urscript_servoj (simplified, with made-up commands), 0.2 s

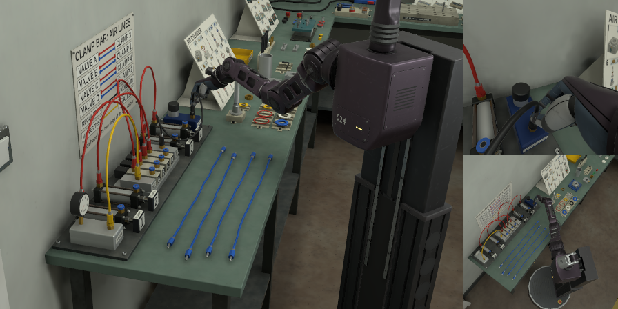R joints -19 44 88 56 42 -57 15, 112 -766 110, 51 -5 -86, -7 -100 1, 0, tips 14 31 104, 14 46 104, 5 37 60, -8 34 53, -18 33 48. Torso joints 769. Base. Camera 1131 990 924, -50 -74 -45, -84 55 3
servoj([-0.3306, 0.7758, 1.5313, 0.9786, 0.7331, -0.9902, 0.2568])
rq_move(255)
set_thumb([0.014, 0.031, 0.104])
set_index([0.014, 0.046, 0.104])
set_middle([0.005, 0.037, 0.060])
set_ring([-0.008, 0.034, 0.053])
set_little([-0.018, 0.033, 0.048])
set_torso([0.769])
set_base([0.000, 0.000, 0.0000])

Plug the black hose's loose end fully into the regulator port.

servoj([-0.3198, 0.7794, 1.5208, 0.9282, 0.7376, -0.9622, 0.2292])
set_thumb([0.017, 0.061, 0.088])
set_index([0.020, 0.017, 0.086])
set_middle([0.005, 0.037, 0.057])
set_ring([-0.008, 0.034, 0.052])
set_little([-0.017, 0.034, 0.046])
set_base([0.000, 0.000, 0.0003])
